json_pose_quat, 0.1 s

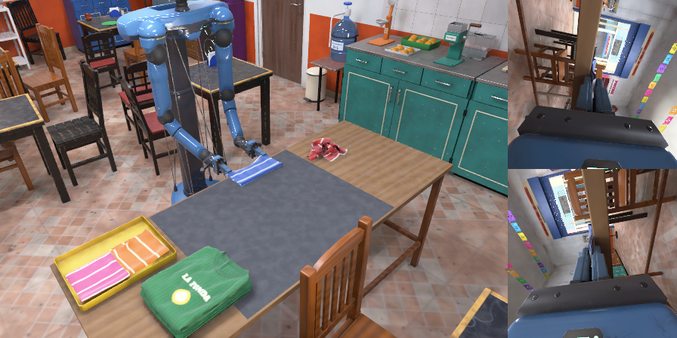R 508 -120 807, 100 0 0, 0 0 -100, 8. L 511 130 807, 100 0 0, 0 0 100, 8. Base. Camera 1932 -1106 1981, -64 52 -56, 65 76 -3
{"right": {"position": [0.508, -0.120, 0.807], "rotation": [0.500, -0.502, 0.499, -0.499], "gripper": 0.008}, "left": {"position": [0.511, 0.130, 0.807], "rotation": [0.500, 0.500, 0.501, 0.499], "gripper": 0.008}, "base": [0.000, 0.000, 0.000]}

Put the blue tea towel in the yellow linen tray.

{"right": {"position": [0.508, -0.120, 0.805], "rotation": [0.500, -0.501, 0.499, -0.499], "gripper": 0.003}, "left": {"position": [0.511, 0.130, 0.804], "rotation": [0.500, 0.500, 0.500, 0.500], "gripper": 0.003}}
